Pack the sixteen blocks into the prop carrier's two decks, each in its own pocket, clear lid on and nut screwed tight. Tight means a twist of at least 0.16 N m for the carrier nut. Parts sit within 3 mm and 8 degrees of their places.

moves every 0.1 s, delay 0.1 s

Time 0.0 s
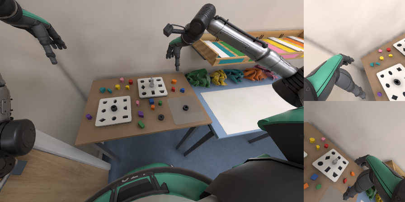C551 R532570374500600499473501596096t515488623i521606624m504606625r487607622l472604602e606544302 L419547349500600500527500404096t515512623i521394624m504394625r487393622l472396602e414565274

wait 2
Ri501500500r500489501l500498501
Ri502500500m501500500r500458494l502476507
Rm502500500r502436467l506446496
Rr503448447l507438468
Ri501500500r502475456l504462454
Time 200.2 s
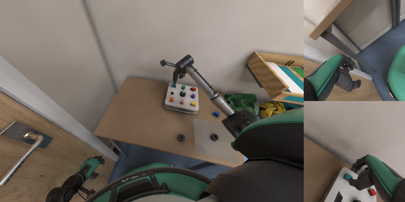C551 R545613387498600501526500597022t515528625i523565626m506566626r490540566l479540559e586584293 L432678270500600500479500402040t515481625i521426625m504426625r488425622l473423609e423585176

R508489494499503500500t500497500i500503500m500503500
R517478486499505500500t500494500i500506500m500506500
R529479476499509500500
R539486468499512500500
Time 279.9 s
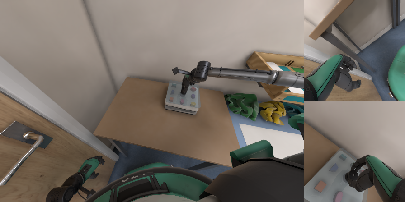C551 R556609366499600500530501595027t515526624i524566625m506569625r490542556l478541551e617537291 L432678270500600500479500402040t515481625i521426625m504426625r488425622l473423609e423585176

R501500501499555499500
R501500500499555499500t504535485i498482494m500480492
R502500499498555499500t505531489i498486496m501483494
R502500499498555499500t507525492i498490497m501485495e462508526
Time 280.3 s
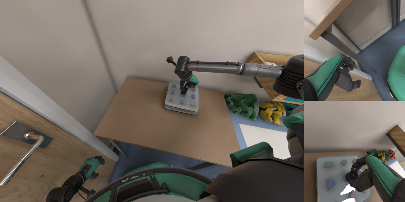C551 R556609367499600501590500544027t511525624i524565625m506570625r490543556l478541551e603539306 L432678270500600500479500402040t515481625i521426625m504426625r488425622l473423609e423585176

R501500498498554499500t509521495i498493499m499487496
R501500496499549499500t515516497i498497499m498489496
R501500496500540500500t518511499i498497499m498490497
R501500500500524500500t516508500m499493498
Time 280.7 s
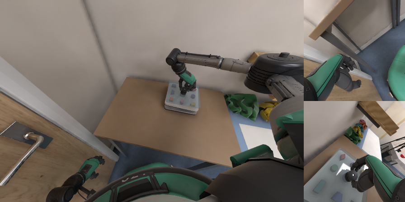C551 R557609367501600500596499472027t504526623i525567626m506569626r490543556l478541551e590543314 L432678270500600500479500402040t515481625i521426625m504426625r488425622l473423609e423585176

R500500502i497493498
Rt510516497i498491498m500494498r500500501
Rt508524493i497487496m500490496
Rt506521494i498488497m500490497
R500500502500501501500t502507499i499496499m500497499r500500499
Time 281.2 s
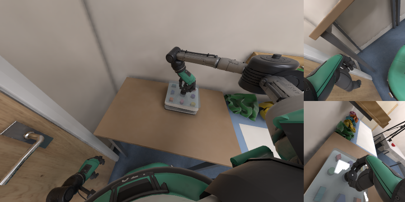C551 R557609367501600499591499459028t515524625i524568626m505568625r490543557l478541551e587545316 L432678270500600500479500402040t515481625i521426625m504426625r488425622l473423609e423585176

Rt500499500i500501500m500501500
Rt500498500i500501500m500501500
R500500501500499500500t501497500i500502500m500502500
Rt501497500i500502500m500502500
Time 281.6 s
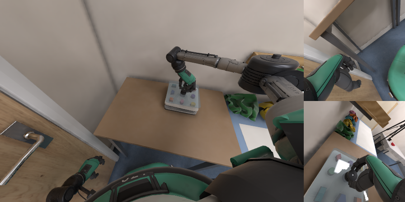C551 R557609367501600499591499458032t514522625i524570626m505570626r490543556l478541551e587545315 L432678270500600500479500402040t515481625i521426625m504426625r488425622l473423609e423585176

Rt501495500i500506500m500505500r500500501l500499501
Rt500492500i500509500m501511500r500497503l501498503
R500497500t500494500m501509500r500498506l501498505e500496501
R500483498500499500500m501504500r500499504e504484501
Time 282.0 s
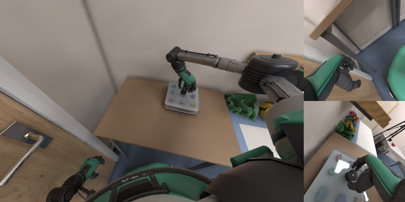C551 R557609367501600499591499459046t514516625i524577626m506578626r490541558l478540553e587545315 L432678270500600500479500402040t515481625i521426625m504426625r488425622l473423609e423585176

R499468494500496500500t501499500r500500503e509471499
R499463477500487500500r500500502l500500502e522467491
R500465459500478500500r500500502e534469481
R501475446499472500500r500500502l500500502e538478475
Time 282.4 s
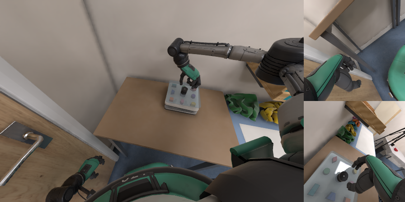C551 R557596360501600500596499471051t515514625i524580626m506580626r490541562l479539557e592534314 L432678270500600500479500402040t515481625i521426625m504426625r488425622l473423609e423585175

R500484441499469500500r500500502l500500502e534487474
R500493440499468500500r500500502e533495472
R500499443498469500500r500500502
R499507455499475500500
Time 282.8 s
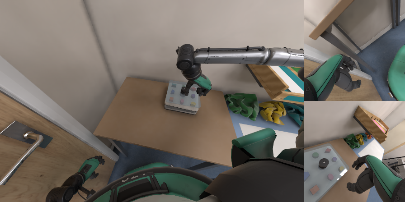C551 R557590335500600501599499517051t515514625i524580626m506580626r490541565l478539559e607528302 L432677270500600500479500402040t515481625i521426625m504426625r488425622l473423609e423585176

R499512469499483500500
R500509485499491500500
R500503496
hold
